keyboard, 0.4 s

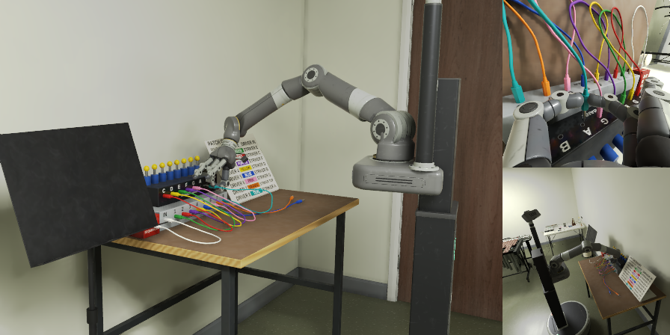R -141 435 2218, -29 81 -51, -41 -58 -71, 5, tips 0 -16 157, 30 106 171, 0 12 159, -30 100 175. Base. Camera 545, 0 16 99, 100 -1 0

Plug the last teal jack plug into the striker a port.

> a3 f3 w1 x5
